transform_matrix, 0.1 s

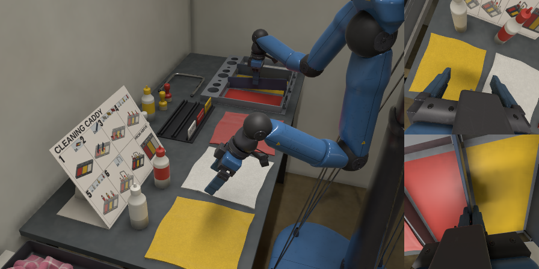R 473 -510 880, 1 0 -100, 0 -100 0, 10. L 417 360 979, 50 7 -86, 14 -99 0, 94. Base. Camera 171 1178 1708, 27 -78 -56, -95 -33 0
right matrix: 1.000 0.002 0.011 0.473 0.002 -1.000 0.000 -0.510 0.011 0.000 -1.000 0.880; gripper: 0.010
left matrix: 0.855 0.144 0.498 0.417 0.125 -0.990 0.072 0.360 0.503 0.000 -0.864 0.979; gripper: 0.094
base: 0.000 0.000 0.000

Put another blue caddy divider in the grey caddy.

right matrix: 1.000 0.002 0.019 0.473 0.002 -1.000 0.003 -0.509 0.019 -0.003 -1.000 0.877; gripper: 0.000
